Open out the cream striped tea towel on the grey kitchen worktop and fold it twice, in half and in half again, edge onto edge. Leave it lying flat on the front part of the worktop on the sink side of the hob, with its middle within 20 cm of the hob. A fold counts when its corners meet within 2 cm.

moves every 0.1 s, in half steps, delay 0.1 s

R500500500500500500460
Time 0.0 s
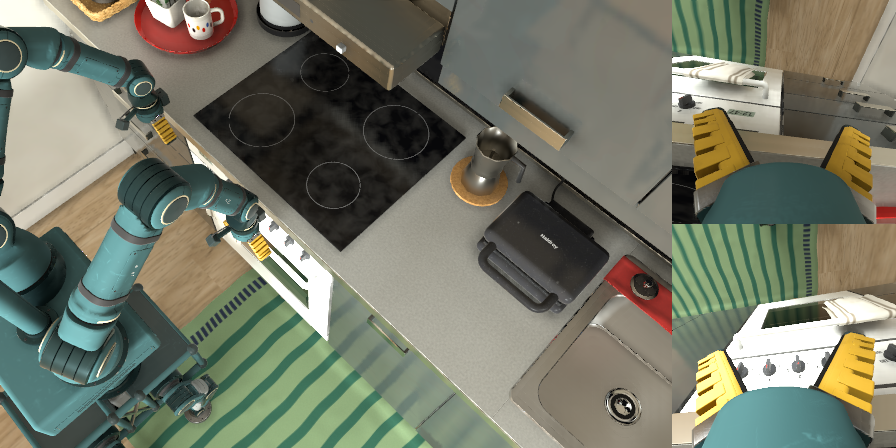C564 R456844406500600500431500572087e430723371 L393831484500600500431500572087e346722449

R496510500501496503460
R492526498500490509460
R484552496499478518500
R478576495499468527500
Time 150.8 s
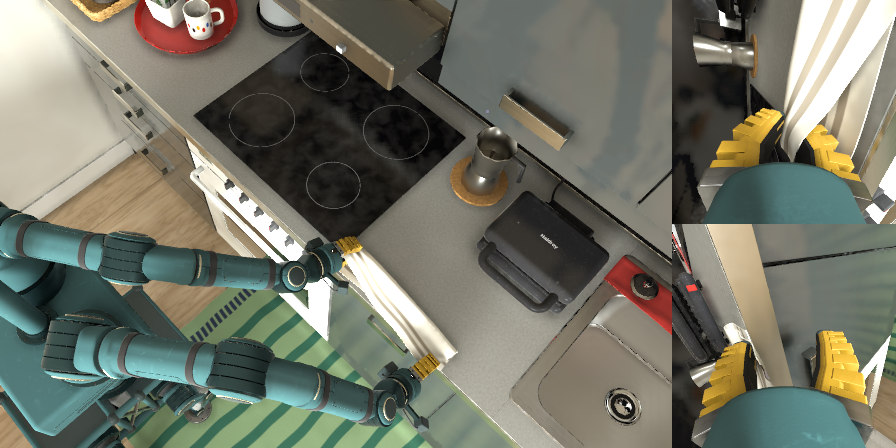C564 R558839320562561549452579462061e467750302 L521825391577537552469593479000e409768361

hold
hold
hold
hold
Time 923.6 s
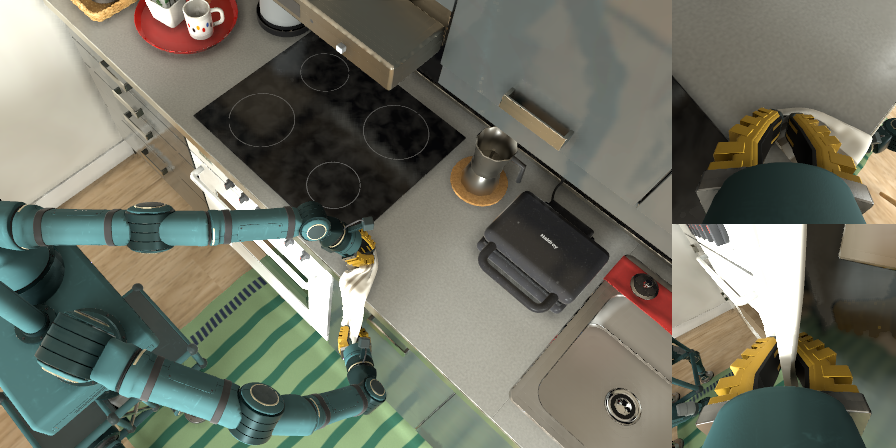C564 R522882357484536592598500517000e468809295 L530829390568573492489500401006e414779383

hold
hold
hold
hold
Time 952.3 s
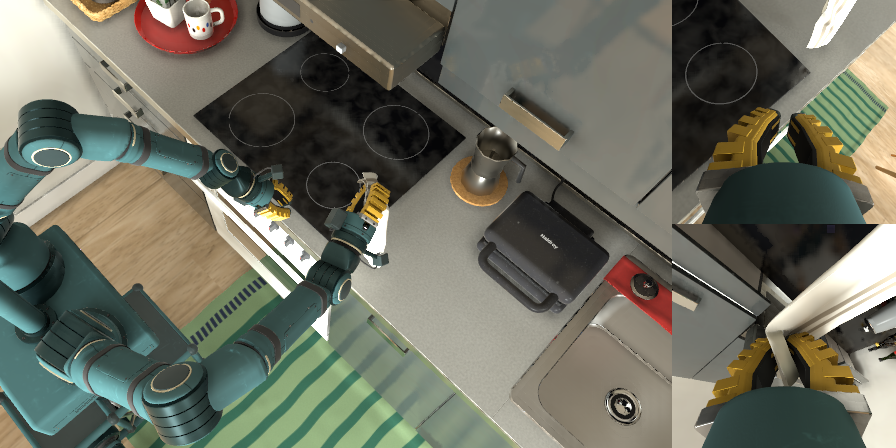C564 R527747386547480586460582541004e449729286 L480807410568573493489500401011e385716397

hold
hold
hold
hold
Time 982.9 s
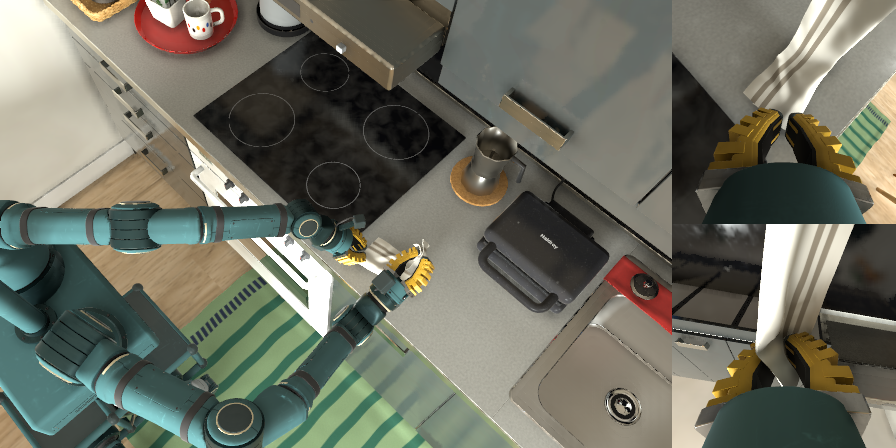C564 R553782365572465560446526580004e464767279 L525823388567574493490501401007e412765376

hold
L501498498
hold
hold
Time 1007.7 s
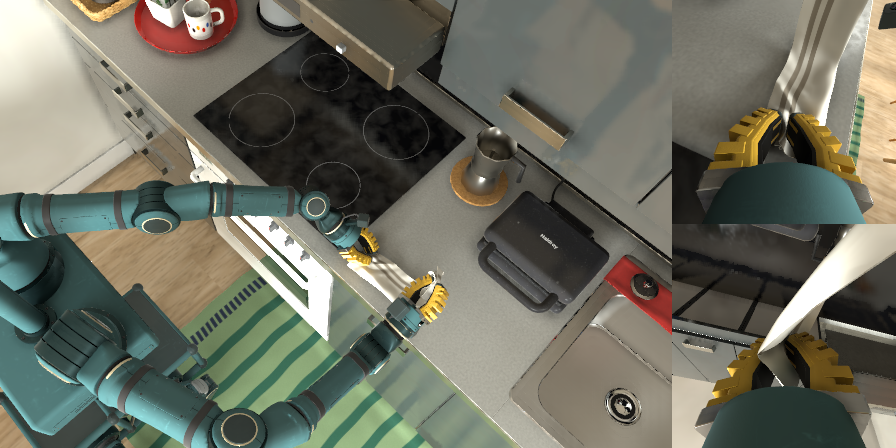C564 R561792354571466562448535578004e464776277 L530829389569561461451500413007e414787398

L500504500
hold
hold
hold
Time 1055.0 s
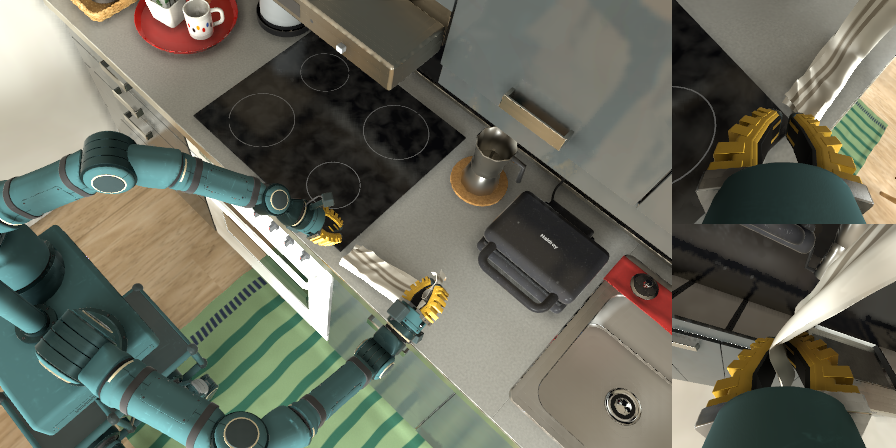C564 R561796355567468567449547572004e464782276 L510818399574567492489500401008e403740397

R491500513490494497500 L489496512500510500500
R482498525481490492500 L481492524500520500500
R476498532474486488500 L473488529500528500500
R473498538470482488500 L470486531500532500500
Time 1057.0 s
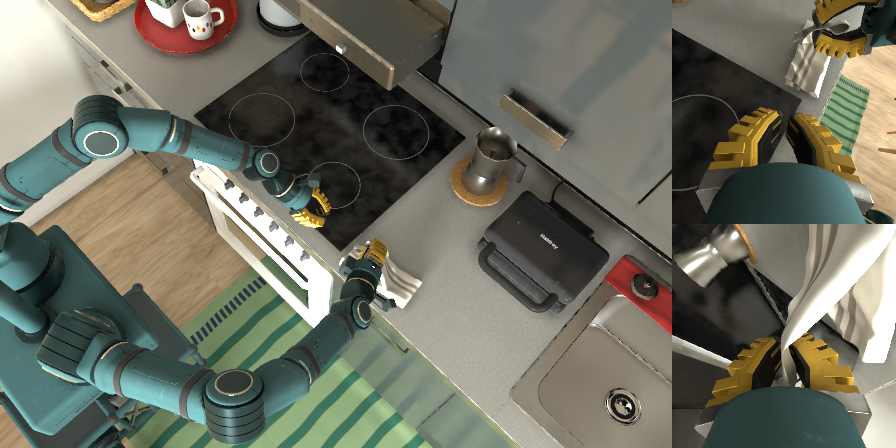C564 R531813385531533589453587485004e465754289 L501814408568567470459500409008e397737415

R492512507492496498500
R496508503
R497504501498500499500
R500500500
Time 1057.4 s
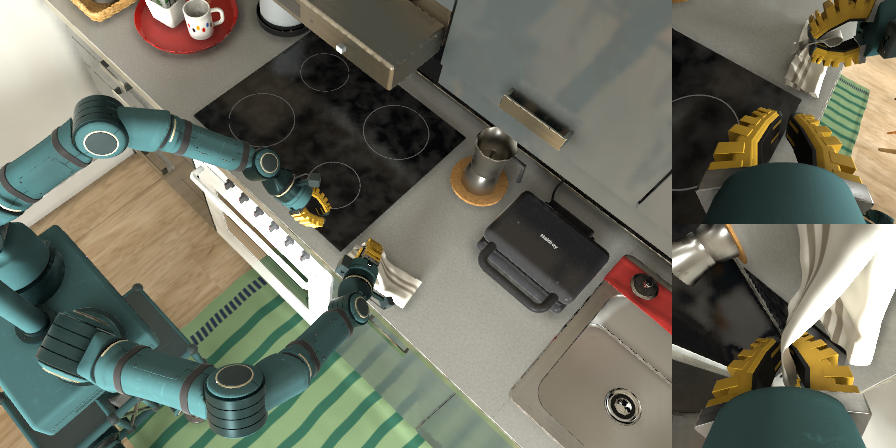C564 R530816386530537588454586479004e465753291 L501814407568567470459500409008e397737415

hold
hold
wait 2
R500498500501500498500 L500498500496498500532
R503496499504500497500 L499494502489494499500
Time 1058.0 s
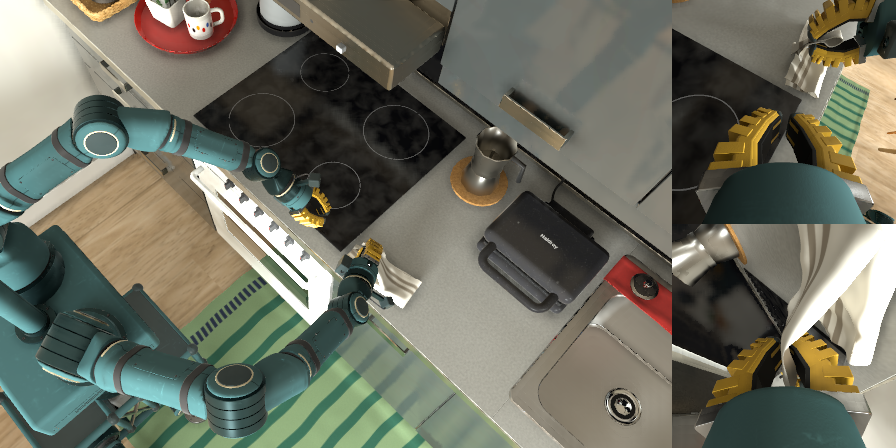C564 R530815386530537588455587479004e465753291 L501814407568567470460500409008e397737415

R504492497506500494500 L500490504481488497500
R507488495507498490500 L501488507477484497500
R507486495508498489500 L501486507472480496500
R508484493509498487500 L502484505468480496500
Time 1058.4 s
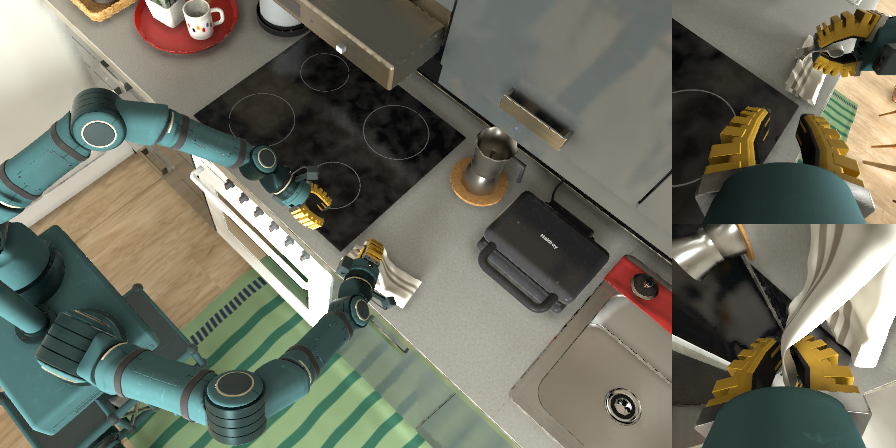C564 R531813385531532590459590482004e465755289 L501812408572562467468488406041e395738420

R507484495509500487500 L501484507468480496500
R507484495509500487500 L501484507468480496500
R507486495509498487500 L499484506470478497500
R508484493509498487500 L499484506468478496500
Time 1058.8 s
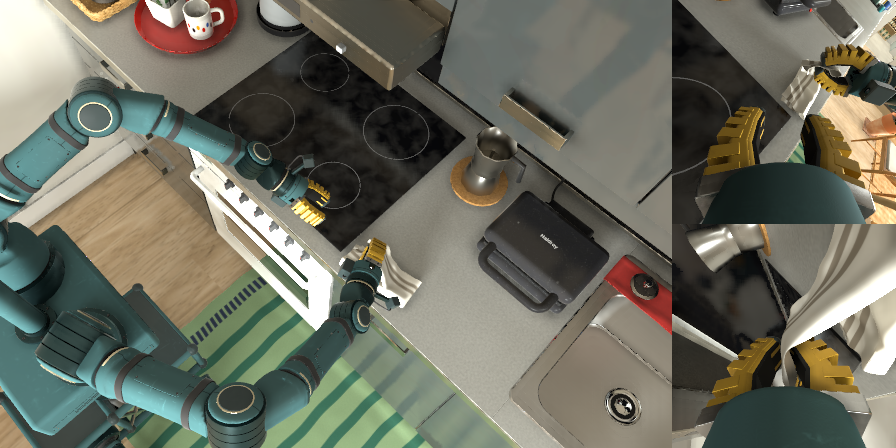C564 R532810384533523592468594488004e465760284 L502808410578552466481467408042e391740429

R507484495508498489500 L503486504468480496500
R506488497507500490500 L507488504467482498500
R504492497506500494500 L514492496468484501500
L518498492467486503500
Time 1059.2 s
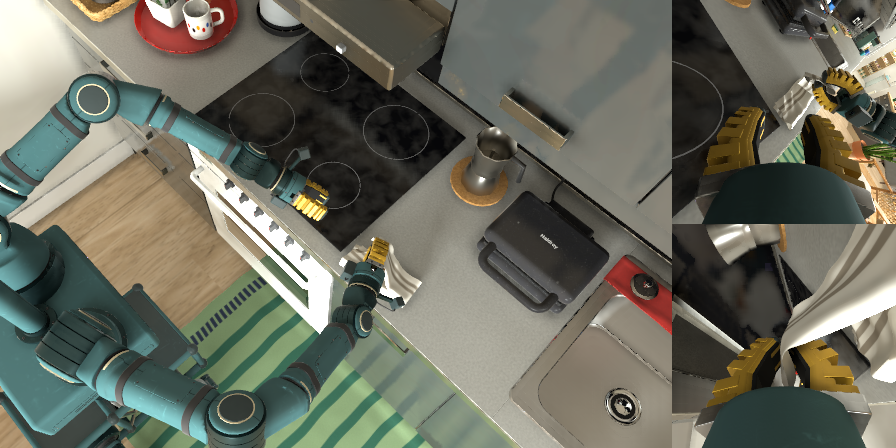C564 R534808383534515593475597493004e465764282 L502806410584543466493447416042e387747441

R501496498501500498500 L521502486466488504500e514526499
R502498501501500498500 L524504485465488506500
L526504482465488506500
R500502500 L526506482462488507500
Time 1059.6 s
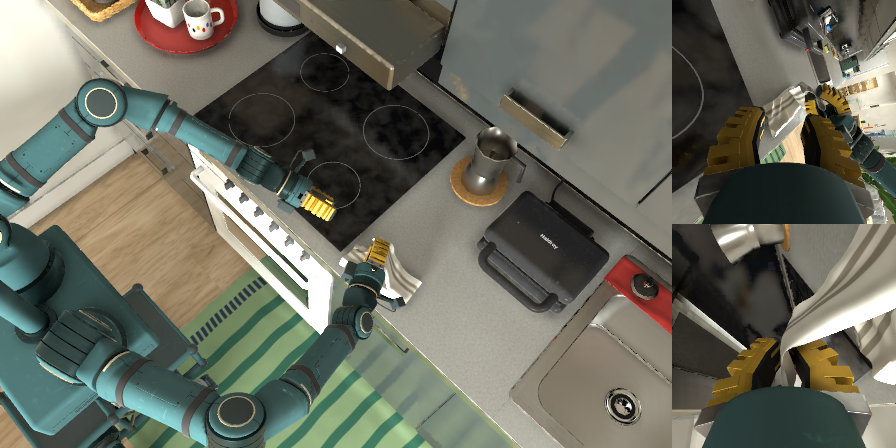C564 R534807383534514593476597494004e465765281 L507806407585538464503428431042e389753443

L525504486463488505500
L524504485465490506500
L525506484465490506500
L526504485465488506500
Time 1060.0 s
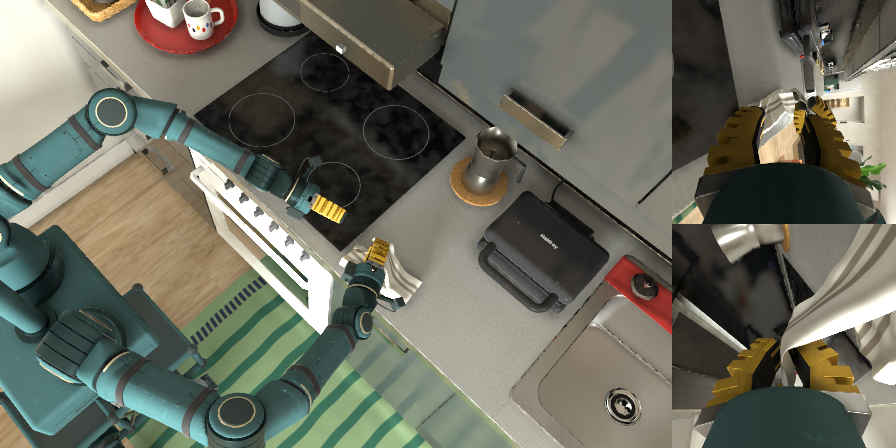C564 R534807383534514593476597494004e465766281 L512807404587532462511413452042e393759441

L525506484465488506500
L525504484465488506500
L525504484465488506500
L526504485465488506500e519526481
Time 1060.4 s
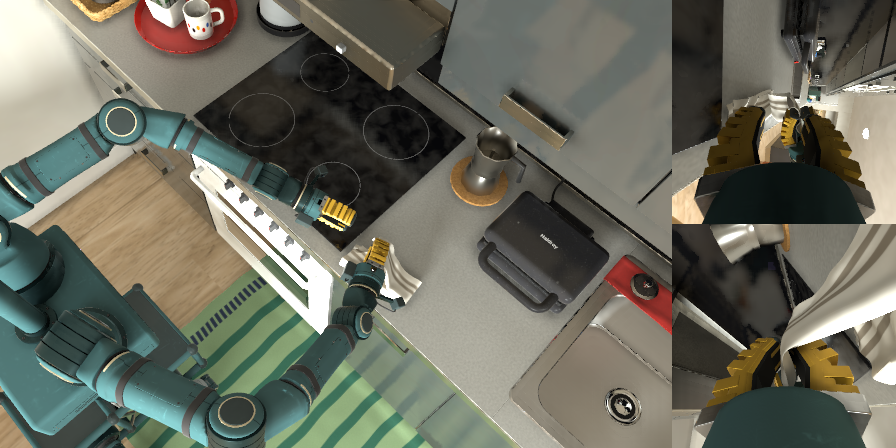C564 R534807383534514593476597494004e465766281 L517808401589526462518404477042e396765439

L524506485467490507500
L524504485469490506500
L516502491478492504500
L511502492483494502500
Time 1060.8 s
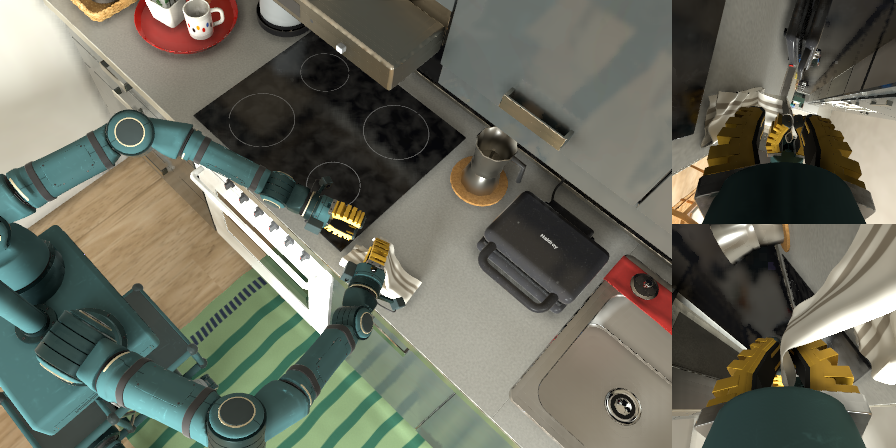C564 R534807383534514593476597494004e465766281 L522809398590522463524403501042e400771435

hold
hold
hold
L506500497
L512502495
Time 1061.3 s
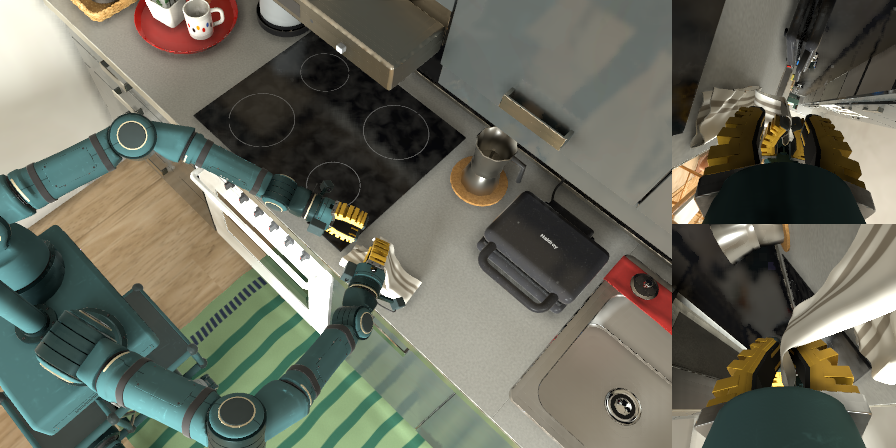C564 R534807383534514593476597494004e465766281 L523809397591520464524403506042e401773434

L518506492
L524506490
L529506488
L529506488
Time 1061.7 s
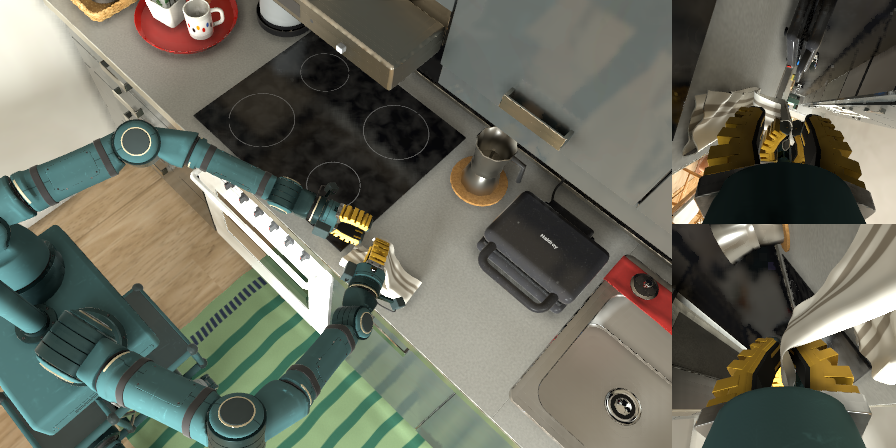C564 R534807383534514593476597494004e465766281 L526810396591520464524403506042e403775431

L528506490
L526504489
L522504489
L515504492
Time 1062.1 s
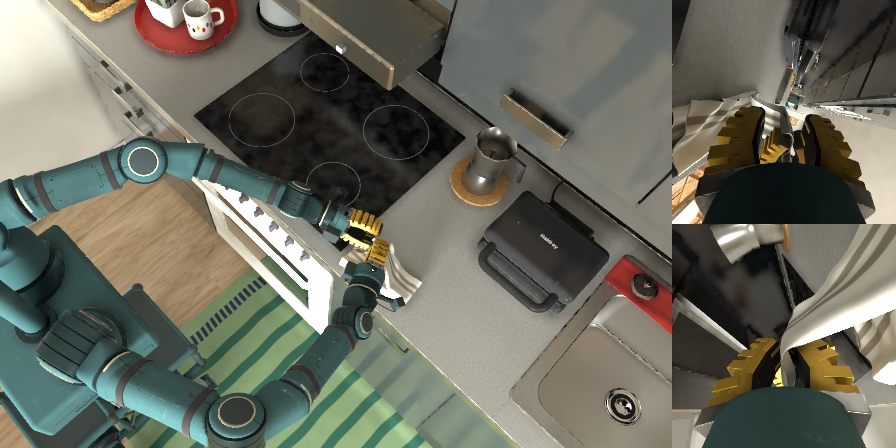C564 R534807383534514593476597494004e465766281 L532811393591520463524403506042e408775420

L510502499
hold
hold
hold
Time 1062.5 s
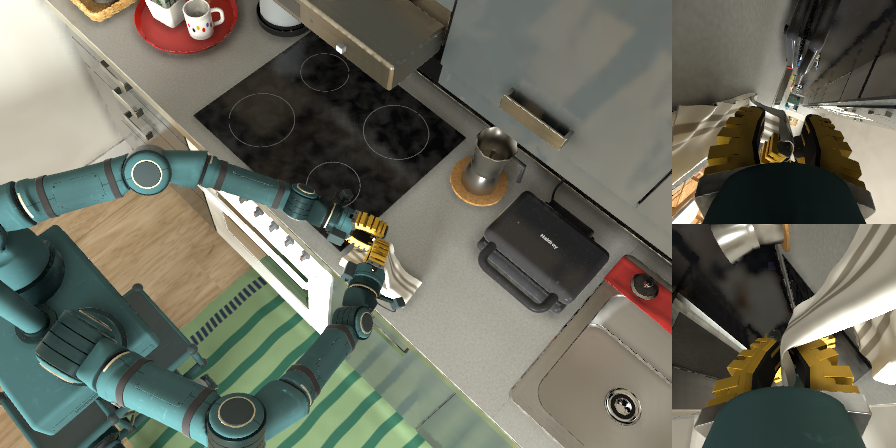C564 R534807383534514593476597494004e465766281 L534811392591520464524403506042e409777416

L500496500
L500492500
L502488501
L502486501
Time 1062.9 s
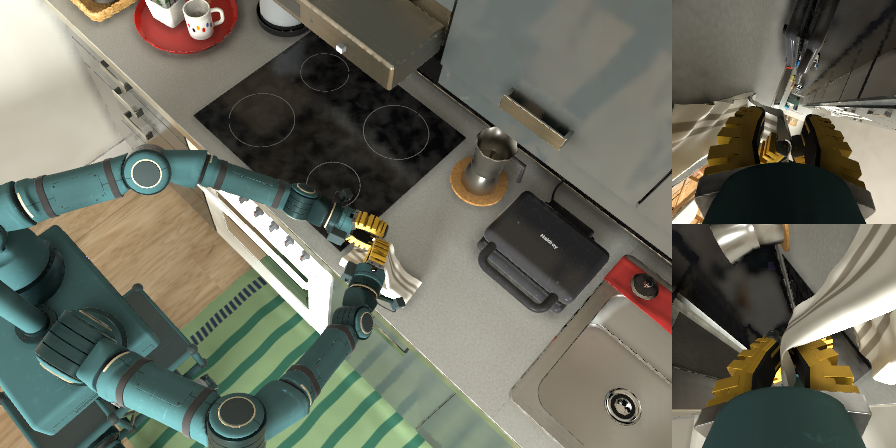C564 R534807383534514593476597494004e465766281 L534811392591520464524403506042e409776416

L504482502
L503484504
L502490505
L503494506
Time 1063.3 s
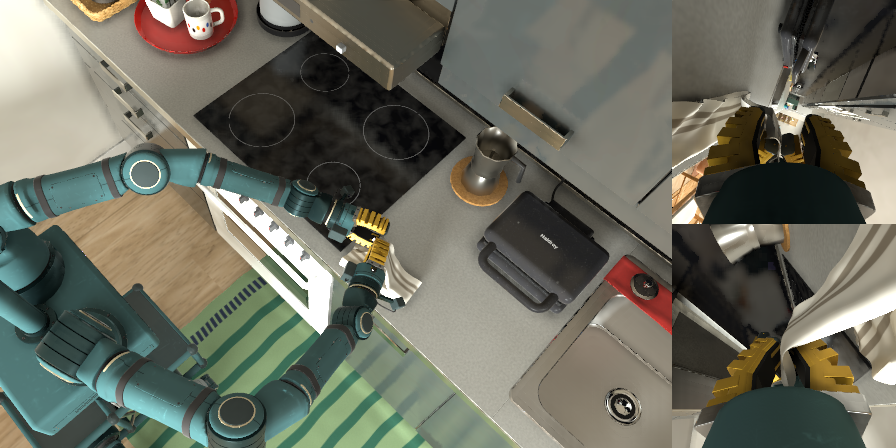C564 R534807383534514593476597494004e465766281 L535807393591520464524403506042e409774415

L505496507
L503498506
L503500506
L503496506
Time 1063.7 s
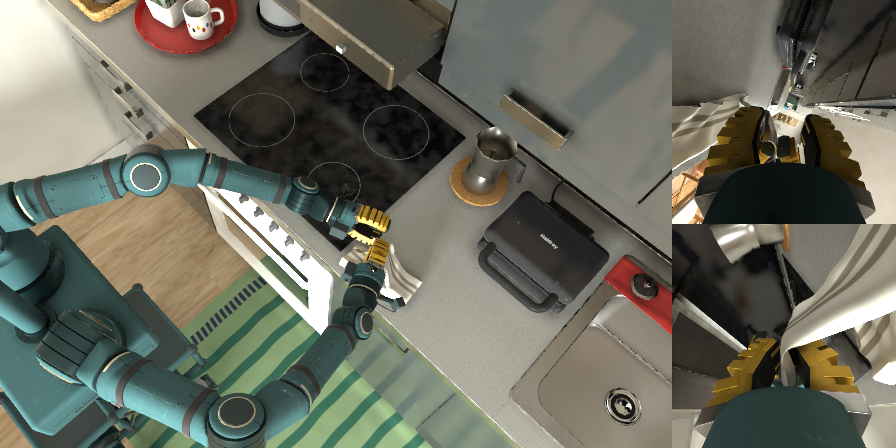C564 R534807383534514593476597494004e465766281 L535807394591520464524403506042e410774414

L503494506
L503494506
L503494506
L504494505
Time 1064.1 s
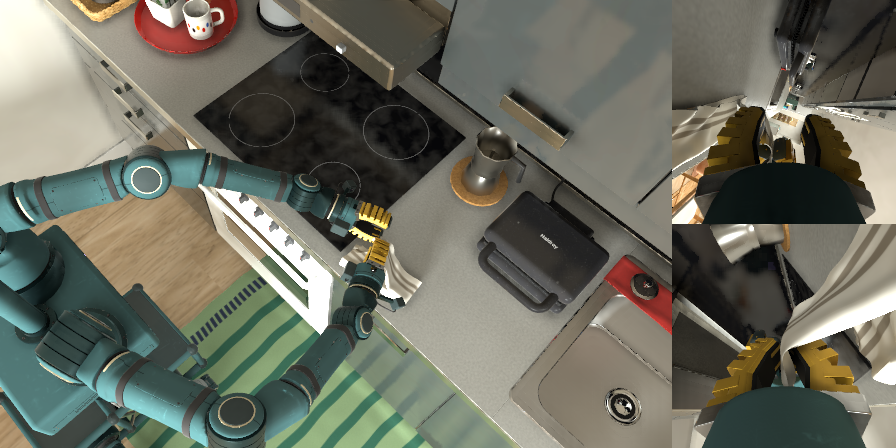C564 R534807383534514593476597494004e465766281 L536806395591520464524403506042e410774413

L504494505
L503492504
L503494504
L502496501
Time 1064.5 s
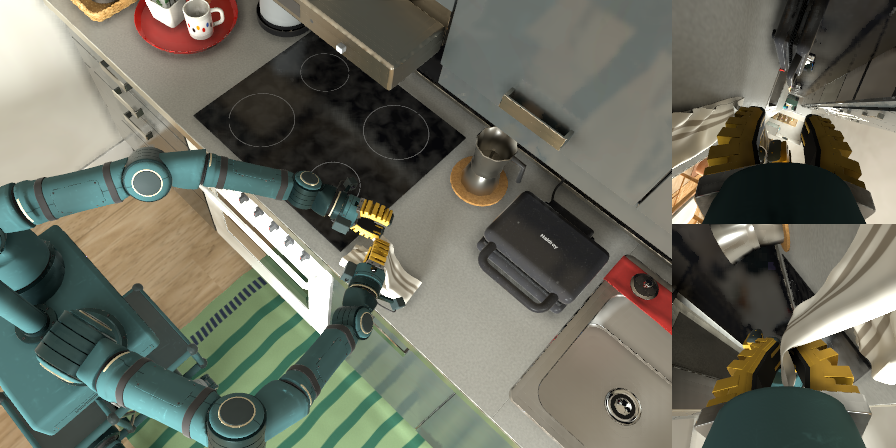C564 R534807383534514593476597494004e465766281 L537804396591520464524403506042e410774412

hold
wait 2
L499502502
L498506499
L496512498
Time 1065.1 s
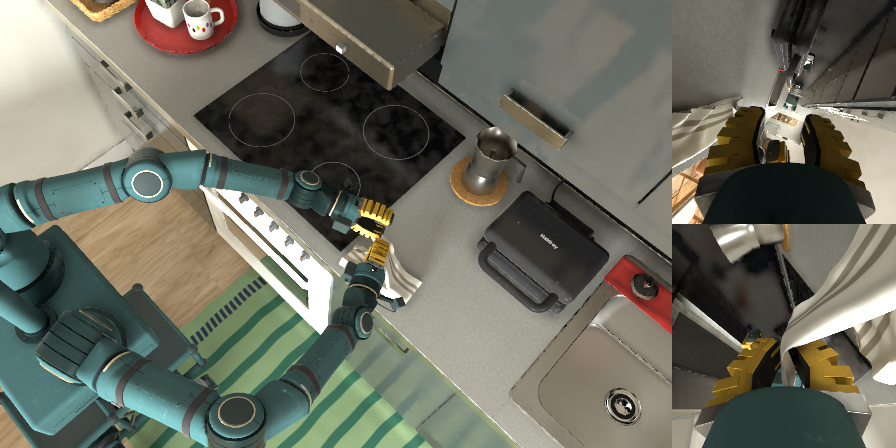C564 R534807383534514593476597494004e465766281 L537804396591520464524403506042e411774412

L496516495
L498514495
L503510495500500500486
L508506493
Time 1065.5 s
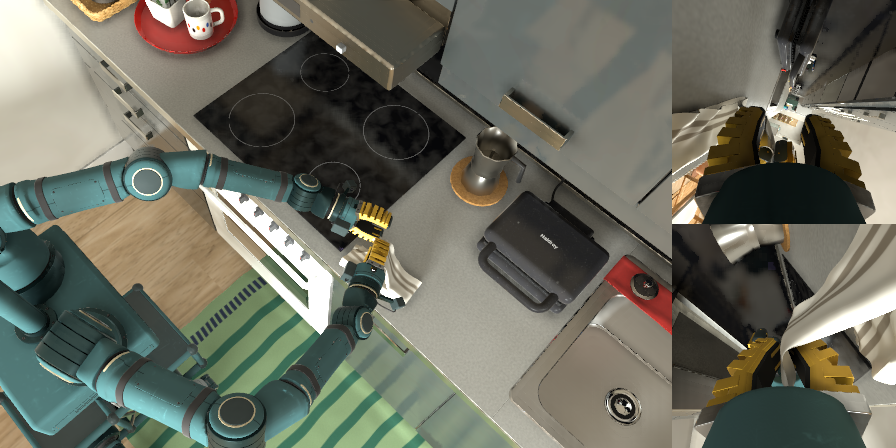C564 R534807383534514593476597494004e465766281 L536807396591520464524403506042e410775412

L509504491
L506502492
L504504497500500500487
L501506498
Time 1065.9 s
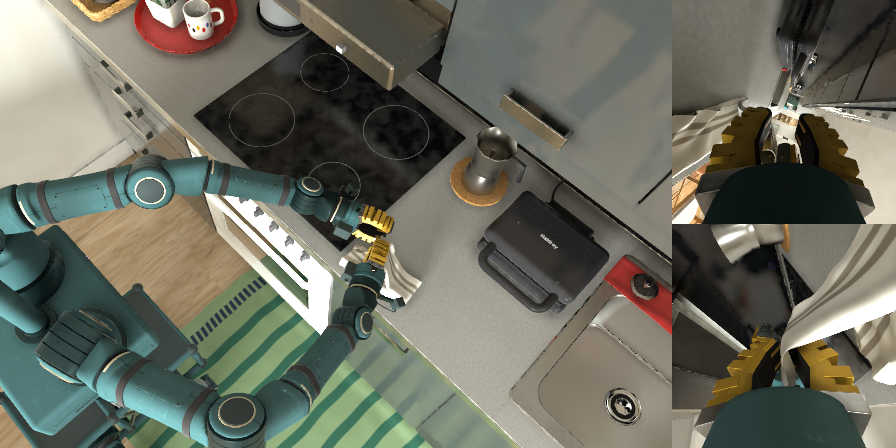C564 R534807383534514593476597494004e465766281 L538808394591520464524403506029e411778409

L501508498
L500506500
hold
L497504501
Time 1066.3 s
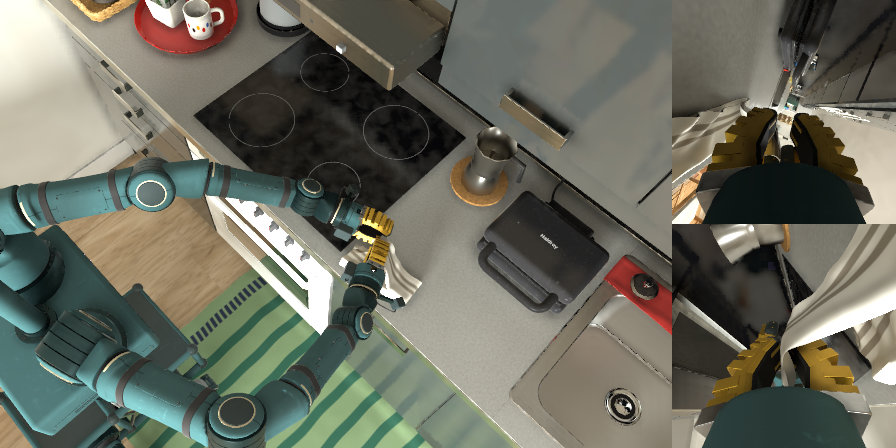C564 R534807383534514593476597494004e465766281 L538809394591520464524403506018e412779409

L498506499
hold
L500504500
hold
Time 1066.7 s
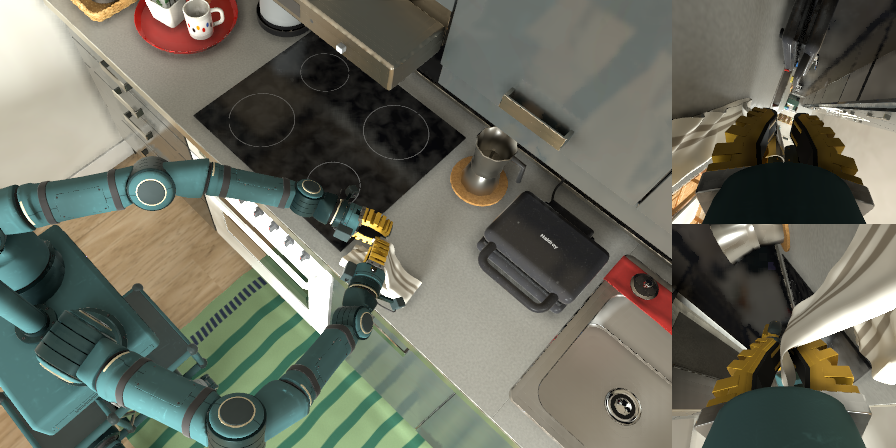C564 R534807383534514593476597494004e465766281 L538810394591520464524403506018e412779409

hold
hold
hold
hold
L500500500500500500482
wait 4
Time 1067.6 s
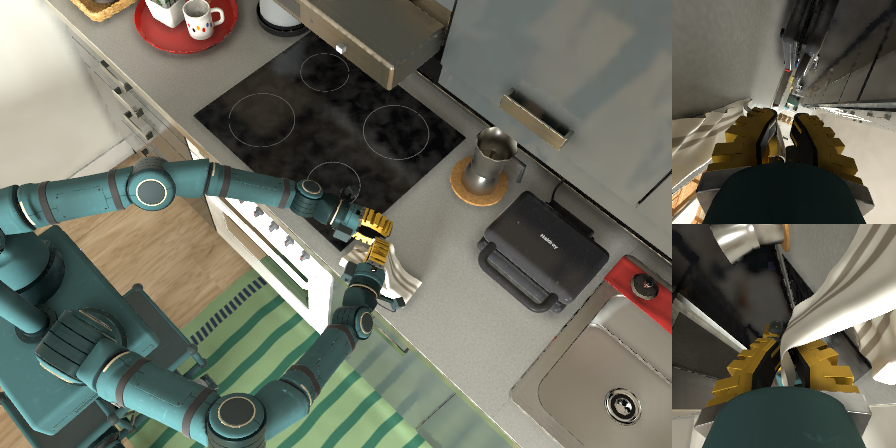C564 R534807383534514593476597494004e465766281 L538810394591520464524403506018e411779409

hold
hold
hold
hold
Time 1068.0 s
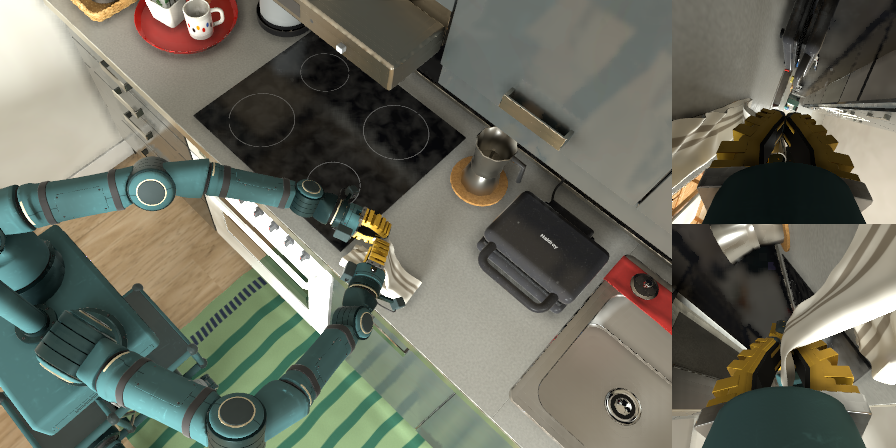C564 R534807383534514593476597494004e465766281 L538810394591520464524403506000e411779409

hold
hold
hold
L498502499
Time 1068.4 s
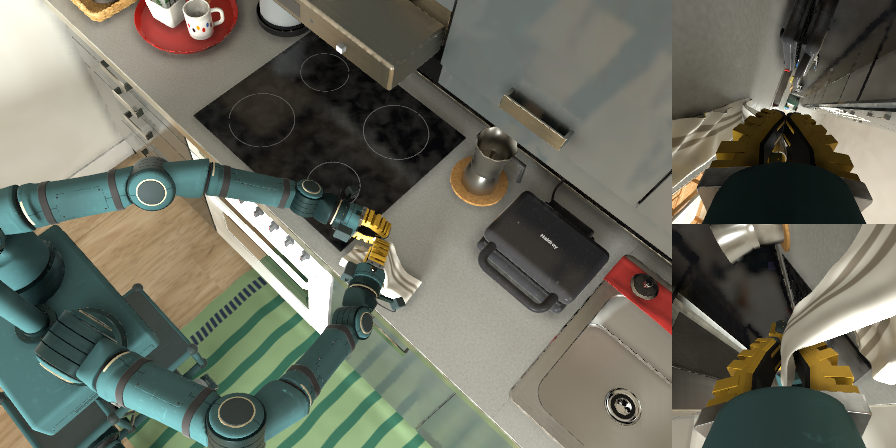C564 R534807383534514593476597494004e465766281 L538810394591520464524403506000e411779409

hold
hold
hold
L500500500
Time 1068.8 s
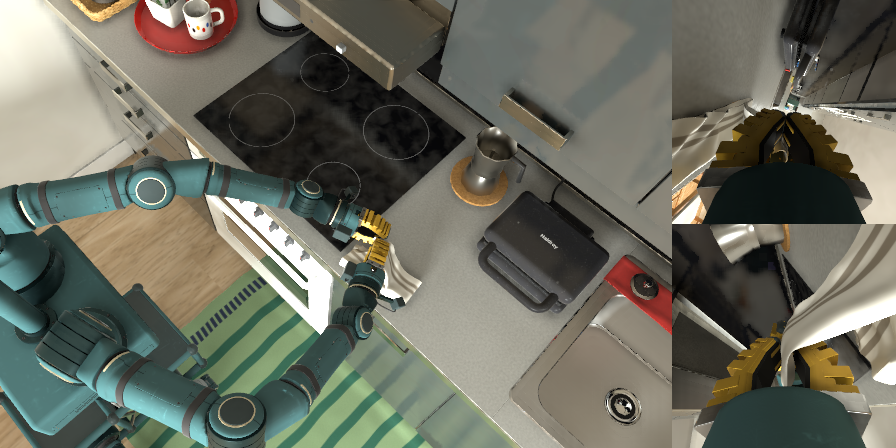C564 R534807383534514593476597494004e465766281 L537811394591520464524403506000e411779410

hold
L497500501
hold
L495498502
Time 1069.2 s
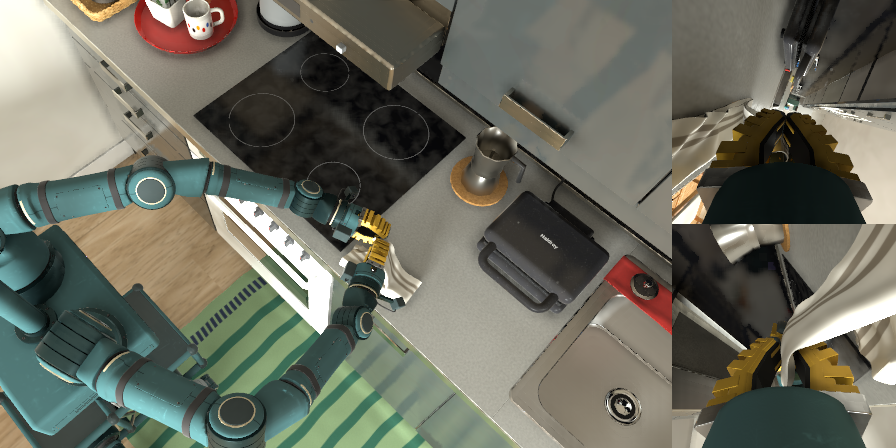C564 R534807383534514593476597494004e465766281 L537811394591520464524403506000e411779410

L495500502
L494498503
L494498503
hold
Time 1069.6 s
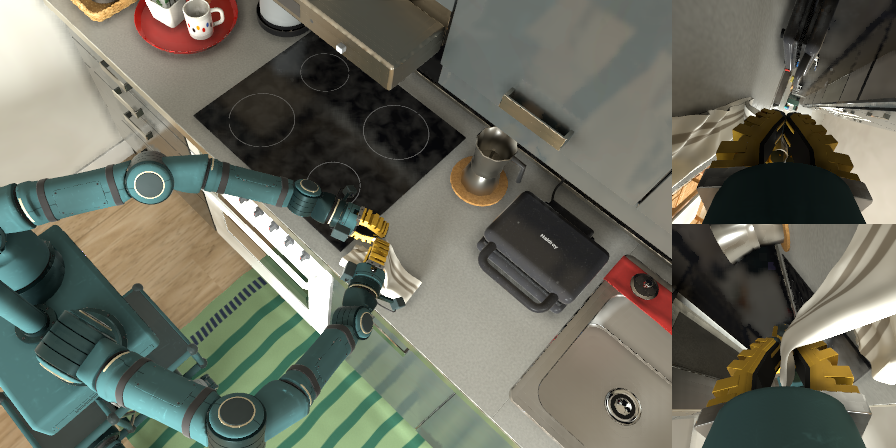C564 R534807383534514593476597494004e465766281 L536810394591520464524403506000e411777412

L496500503
L497500501
hold
hold
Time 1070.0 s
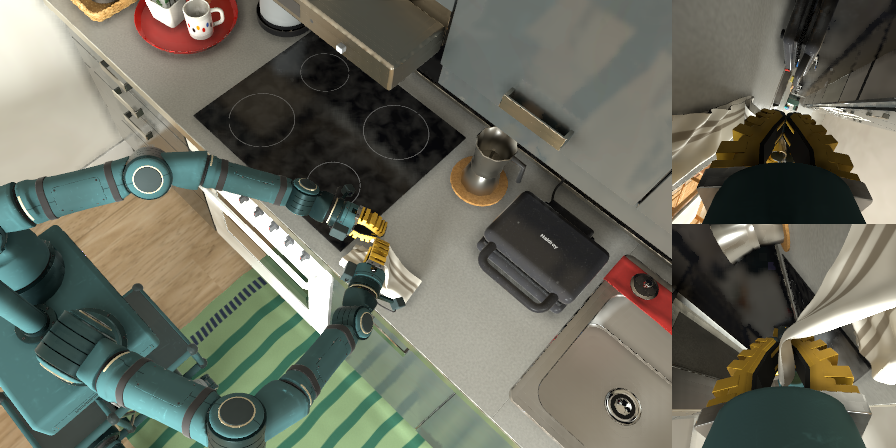C564 R534807383534514593476597494004e465766281 L535810395591520464524403506000e410776414

hold
hold
hold
hold
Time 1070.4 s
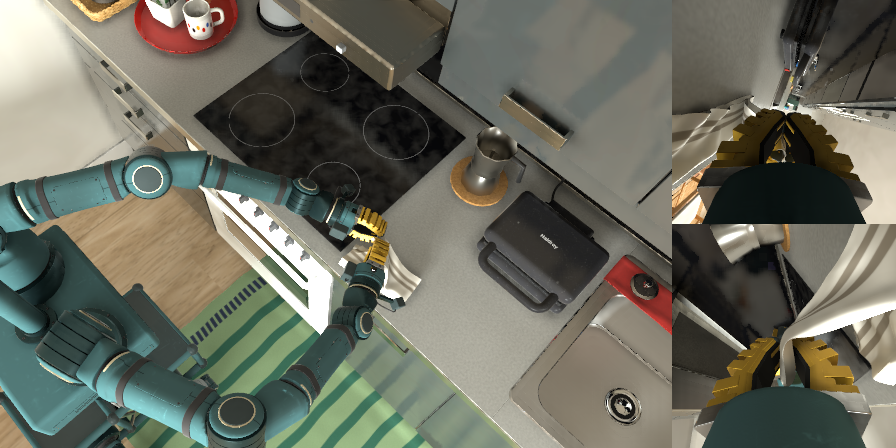C564 R534807383534514593476597494004e465766281 L535810395591520464524403506000e410776414

hold
hold
hold
hold
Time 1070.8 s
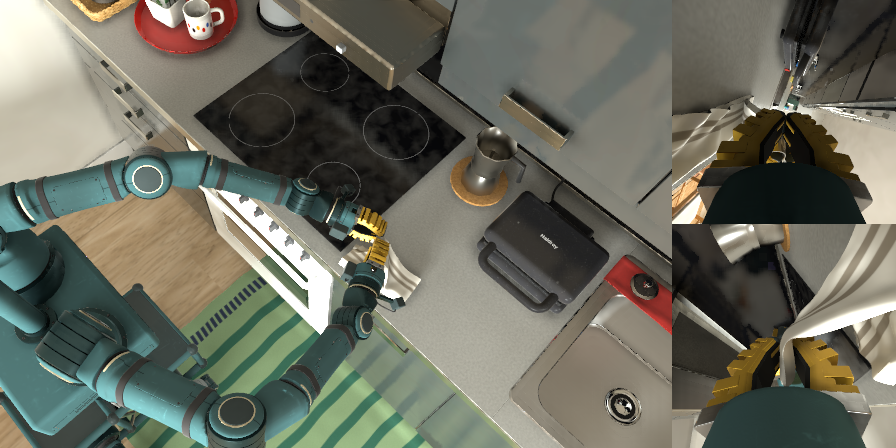C564 R534807383534514593476597494004e465766281 L535810395591520464524403506000e410776414

hold
hold
hold
hold
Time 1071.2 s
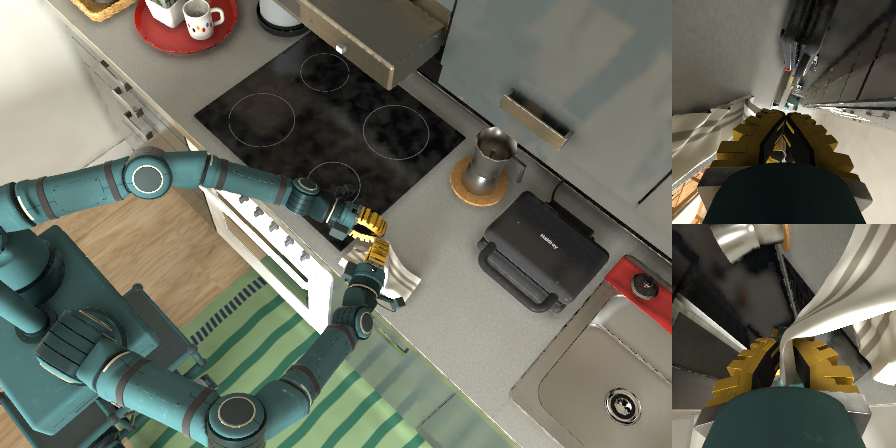C564 R534807383534514593476597494004e465766281 L535810395591520464524403506000e410776414

hold
hold
hold
hold
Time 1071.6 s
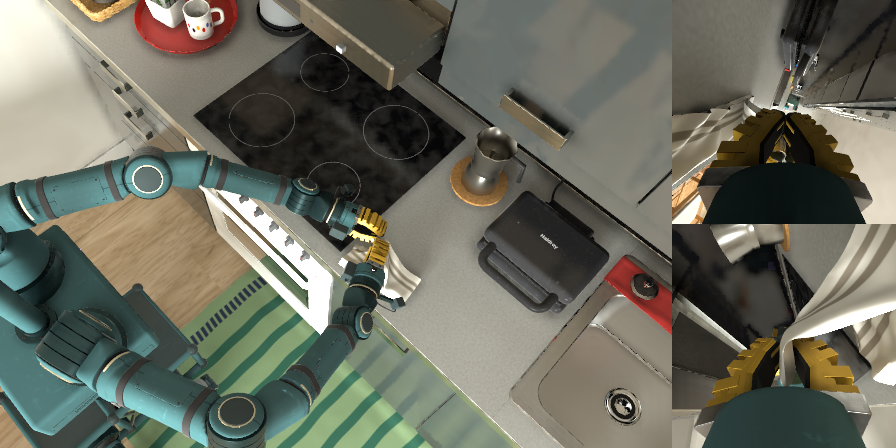C564 R534807383534514593476597494004e465766281 L535810395591520464524403506000e410776414

hold
hold
hold
hold
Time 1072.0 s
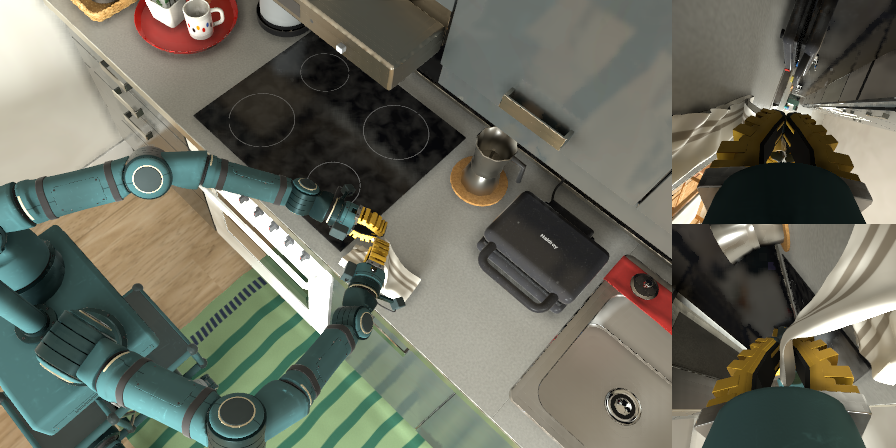C564 R534807383534514593476597494004e465766281 L535810395591520464524403506000e410776414

hold
hold
hold
hold
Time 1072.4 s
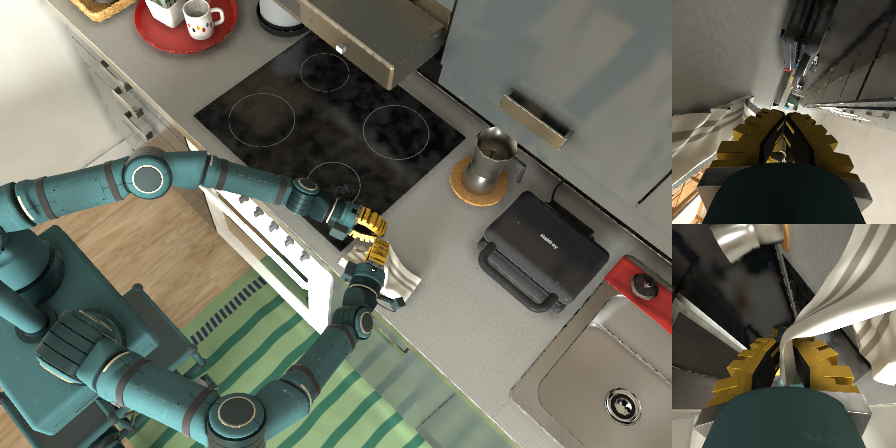C564 R534807383534514593476597494004e465766281 L535810395591520464524403506000e410776414

hold
hold
hold
hold
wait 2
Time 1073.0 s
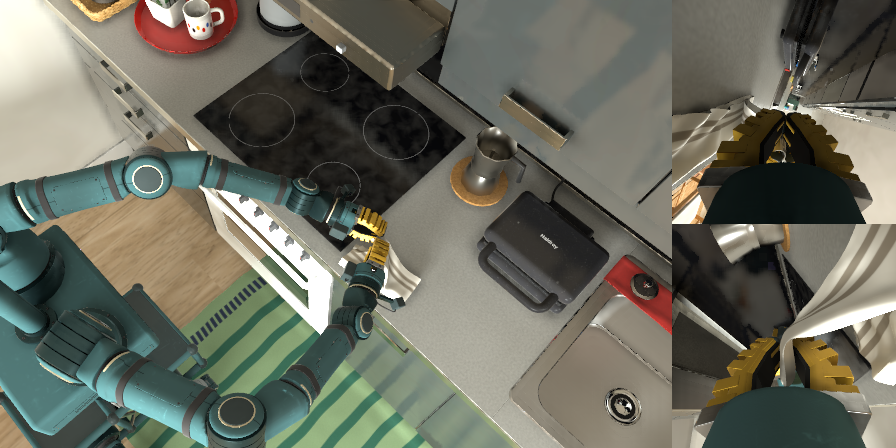C564 R534807383534514593476597494004e465766281 L535810395591520464524403506000e410776414

hold
hold
hold
hold
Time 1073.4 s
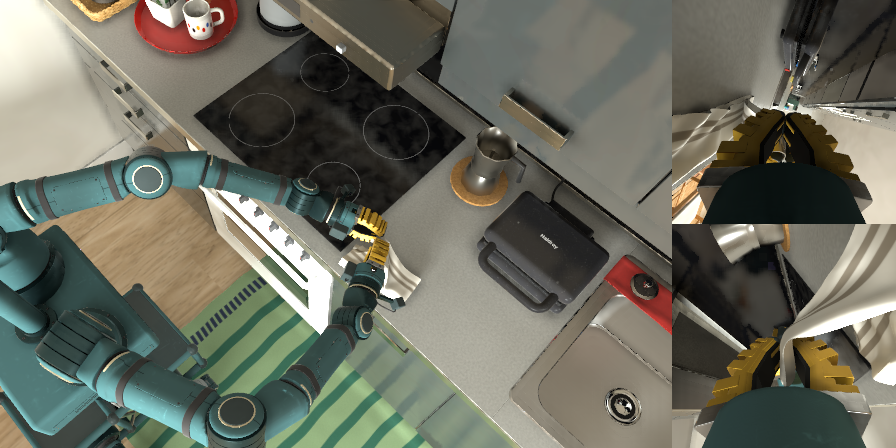C564 R534807383534514593476597494004e465766281 L535810395591520464524403506000e410776414

hold
hold
hold
hold
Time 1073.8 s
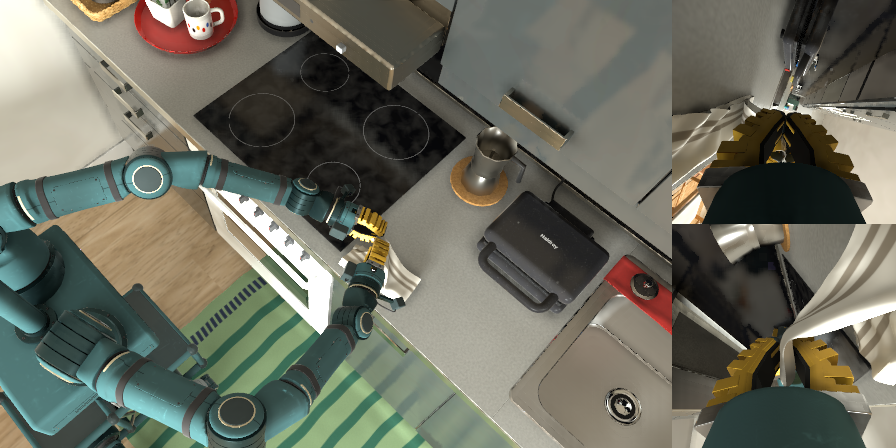C564 R534807383534514593476597494004e465766281 L535810395591520464524403506000e410776414

hold
hold
hold
hold
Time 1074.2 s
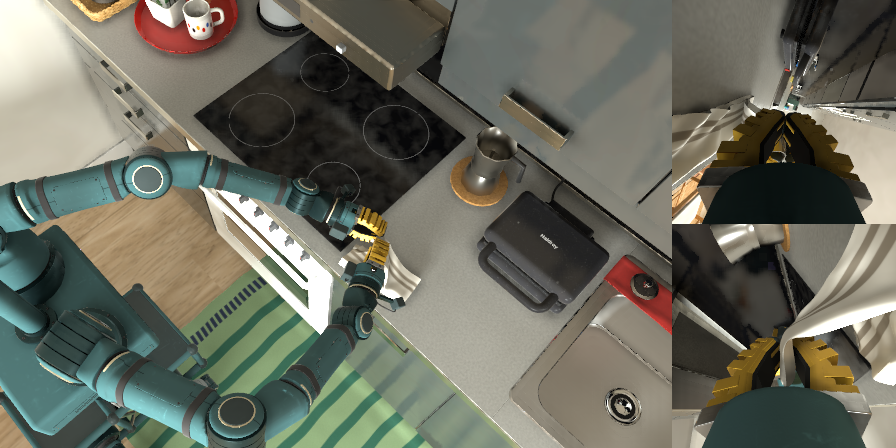C564 R534807383534514593476597494004e465766281 L535810395591520464524403506000e410776414

hold
hold
hold
hold
hold
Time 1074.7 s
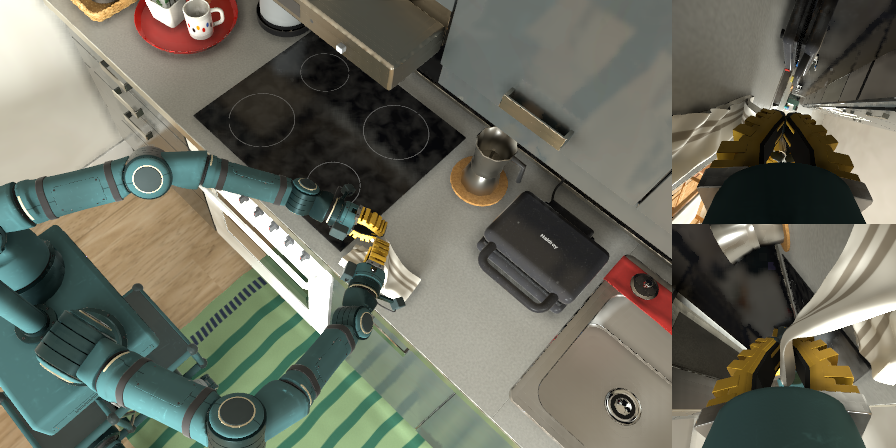C564 R534807383534514593476597494004e465766281 L535810395591520464524403506000e410776414

hold
hold
hold
hold
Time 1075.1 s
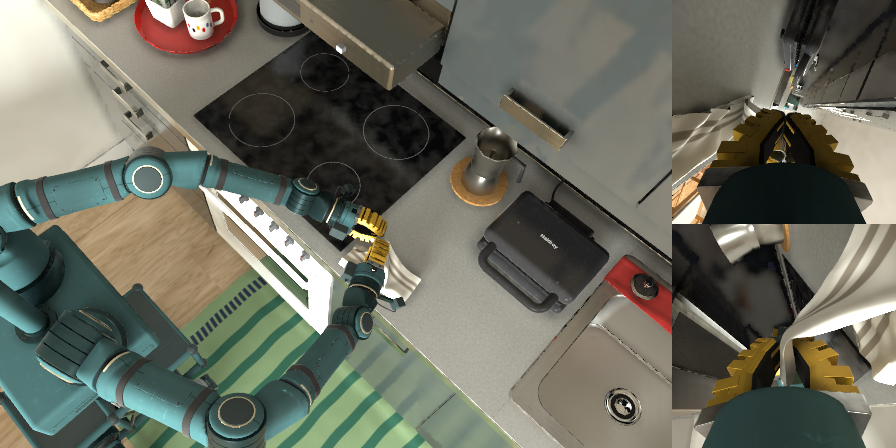C564 R534807383534514593476597494004e465766281 L535810395591520464524403506000e410776414

hold
hold
hold
hold
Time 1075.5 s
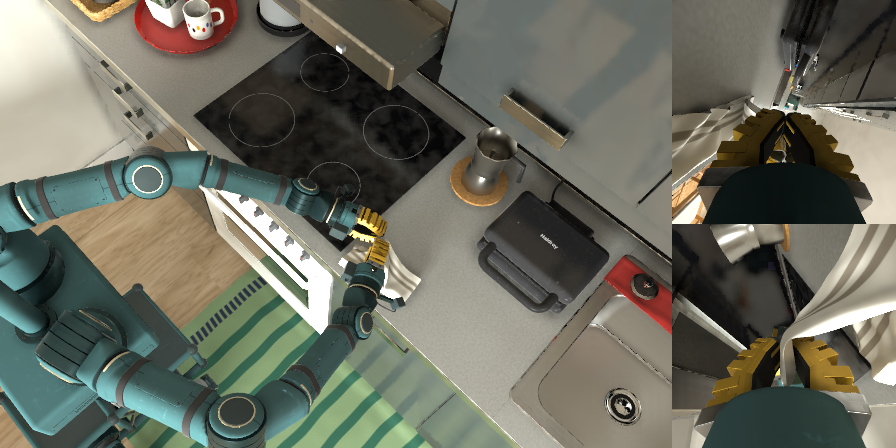C564 R534807383534514593476597494004e465766281 L535810395591520464524403506000e410776414

hold
hold
hold
hold
